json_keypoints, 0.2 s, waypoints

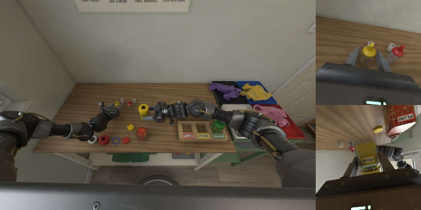R 503 76 117, 17 88 -44, -98 19 -1, 58. L 627 297 37, 92 -20 -34, -21 -98 1, 50. Base. Camera 126 2 680, 62 1 -79, 2 -100 0
{"right": {"points": [482.4, -29.9, 169.7, 541.4, 68.5, 117.4, 465.2, 83.3, 116.8]}, "left": {"points": [517.1, 321.0, 78.1, 619.8, 262.8, 36.9, 634.6, 331.3, 36.5]}, "base": [0.0, 0.0, 0.000]}

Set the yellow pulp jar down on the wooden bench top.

{"right": {"points": [482.1, -30.4, 159.2, 534.8, 69.3, 107.1, 471.4, 81.7, 106.7]}, "left": {"points": [506.1, 322.7, 87.4, 608.5, 264.4, 45.5, 623.4, 333.4, 45.4]}, "base": [0.1, 0.0, 0.000]}
